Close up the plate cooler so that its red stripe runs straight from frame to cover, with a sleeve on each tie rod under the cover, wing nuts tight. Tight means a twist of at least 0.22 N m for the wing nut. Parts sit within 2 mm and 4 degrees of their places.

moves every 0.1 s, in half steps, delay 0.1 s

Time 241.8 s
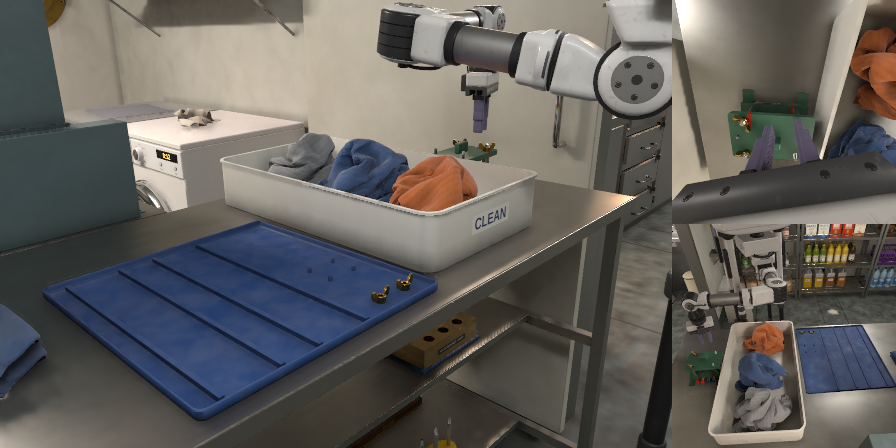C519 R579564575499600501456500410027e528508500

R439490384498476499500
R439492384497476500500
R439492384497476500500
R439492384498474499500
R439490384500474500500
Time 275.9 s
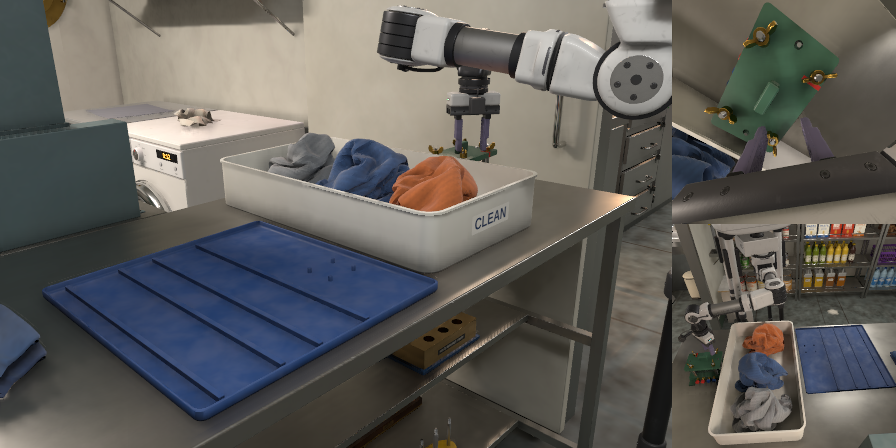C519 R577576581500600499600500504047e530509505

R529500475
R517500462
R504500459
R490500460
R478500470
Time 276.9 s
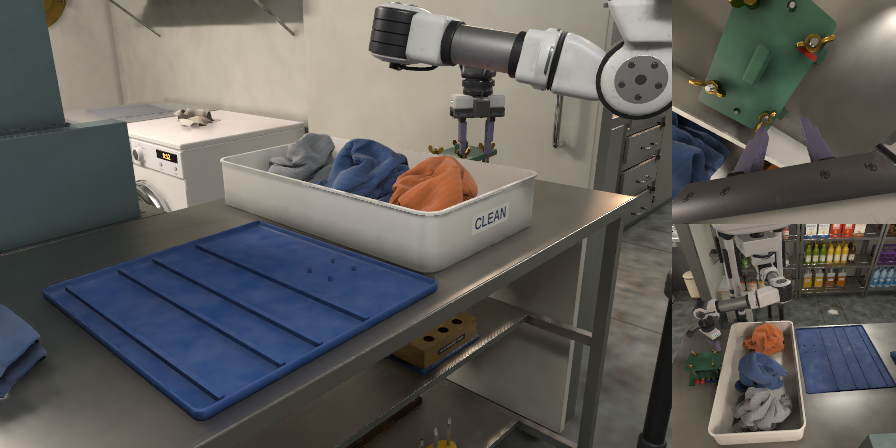C519 R577576573500600500600500503045e526508498

R502500544
R516500537
R526500525
R530500508
R533500492
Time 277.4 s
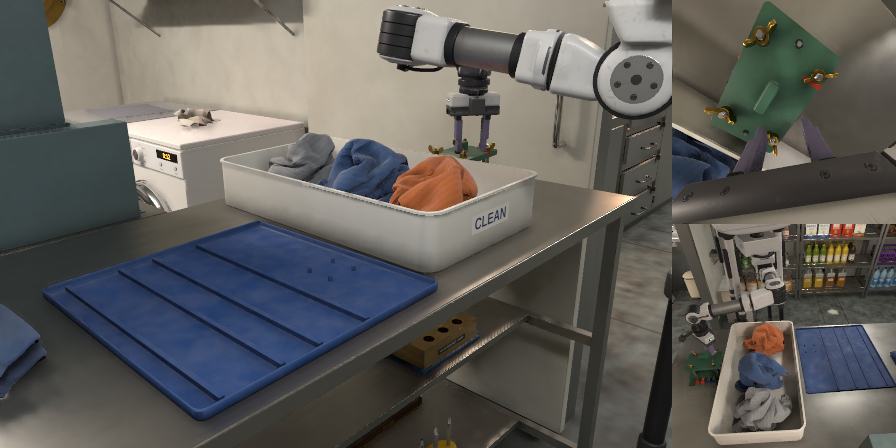C519 R577576581500600499600500504047e530509505

R529500475
R521500463
R504500459
R494500458
R478500468
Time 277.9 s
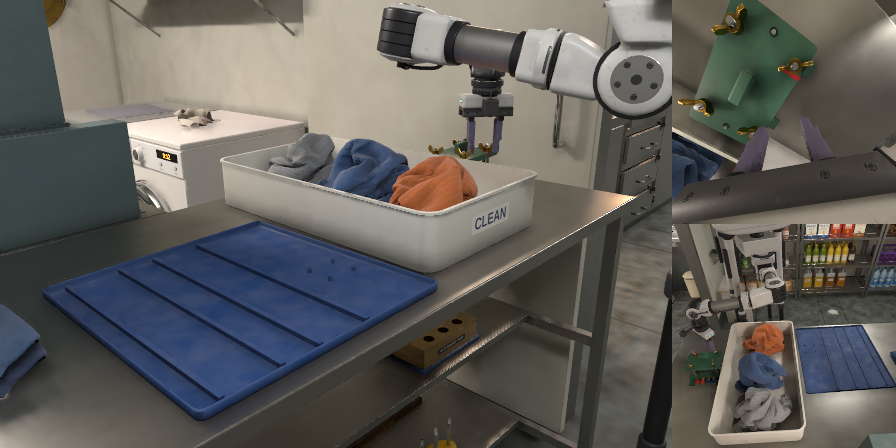C519 R583576576500600500600500503046e530508503

R470500482
R466502500
R467502514
R475502529
R487500539
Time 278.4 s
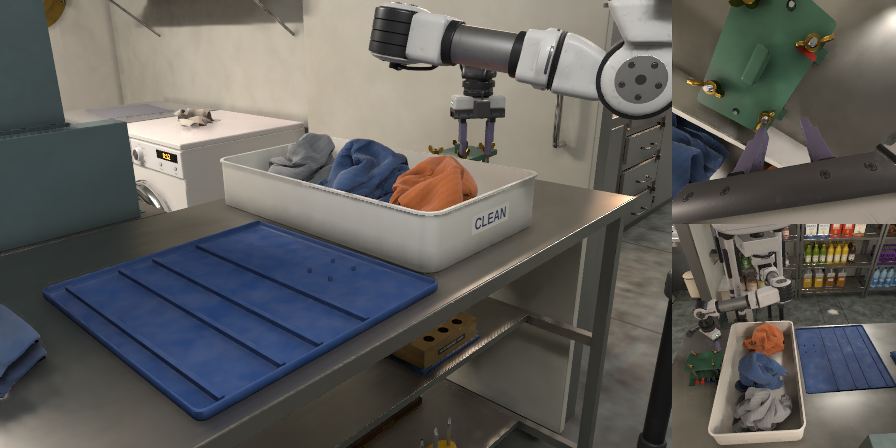C519 R577576572500600500600500503045e526508498

R500500543
R513500540
R525502527
R532500512
R532500493
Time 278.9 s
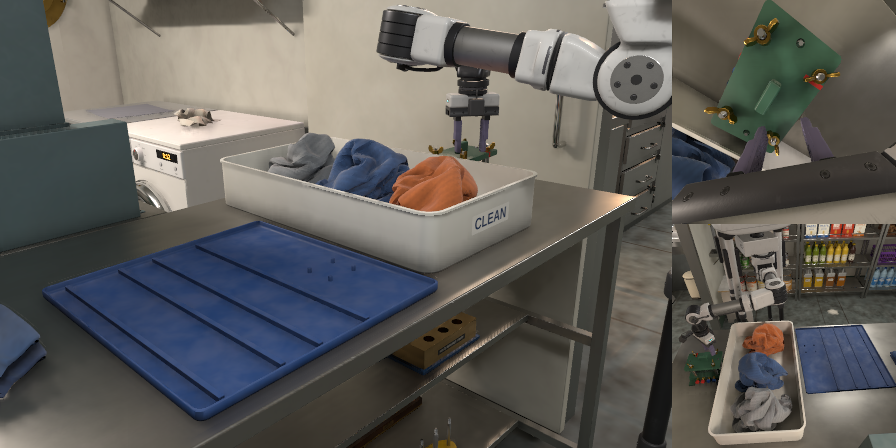C519 R577577581500600499600500504046e530509504

R531500479
R520500464e487502484
R510500458e483504477
R494500458
R483498464
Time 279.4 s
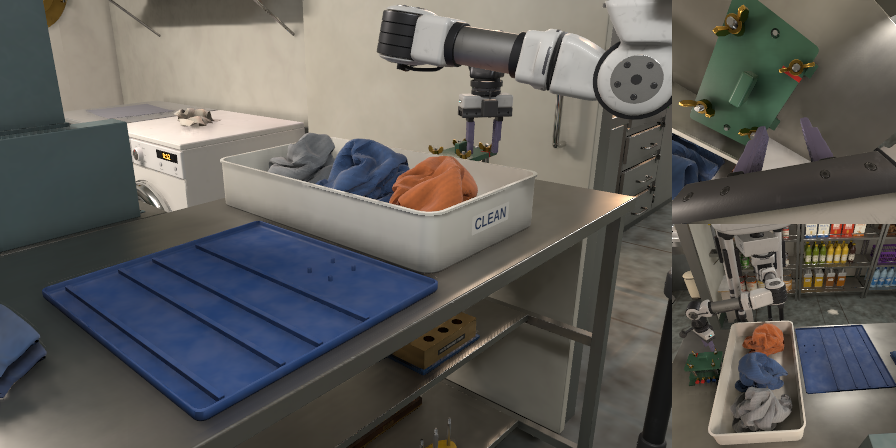C519 R583577576500600500600500503046e530509503

R490488478
R498480493
R477482512
R452494525500500500482
R448512527
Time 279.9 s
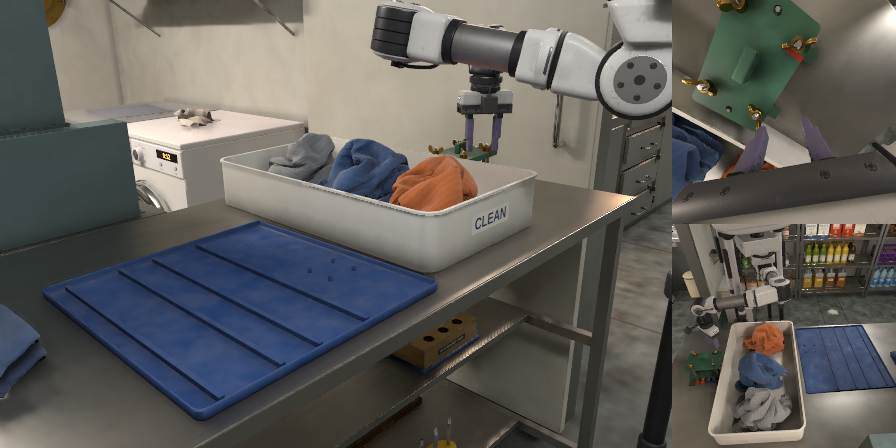C519 R580573572500600500600500503046e527507499

R466526521
R484526513
R496520505
R500512500
hold
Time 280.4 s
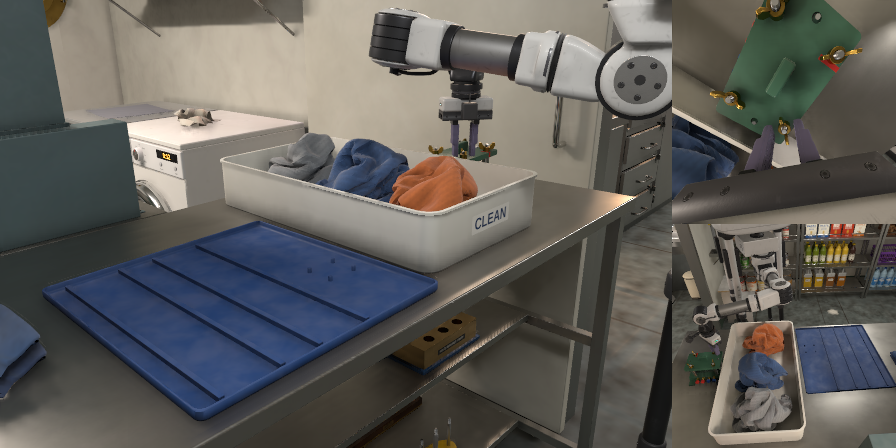C519 R572578576500600500600500503028e526510498

hold
hold
hold
R500500500500500500480
hold
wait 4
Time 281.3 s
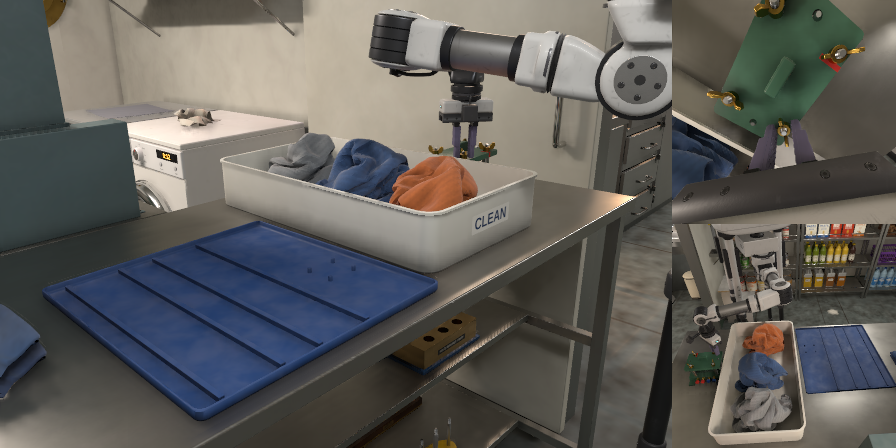C519 R572579576500600500600500503016e526510498

R500500500500508500500
R500500500500546500500
R500500500499588502500
R500500500499612502500
R500500500500616500500
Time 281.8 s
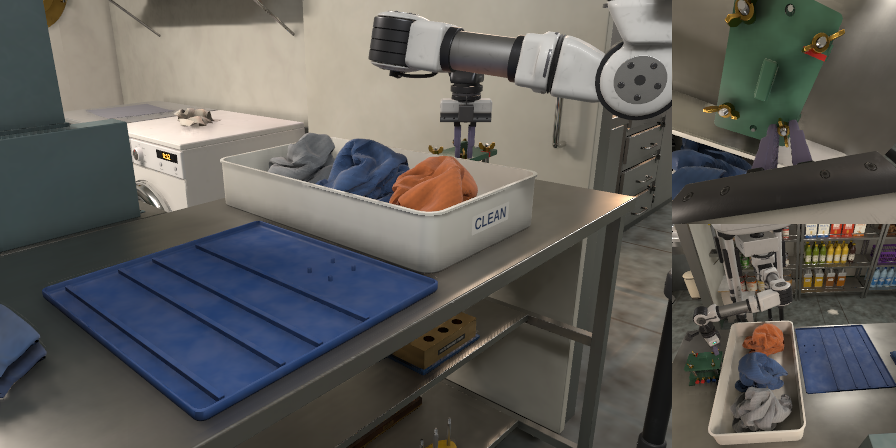C519 R572579576500600500596500472016e526511498

R500500500500616500500
R500500500500616500500
R500498500500612500500
R501498498500606500500
R501500498499594502500
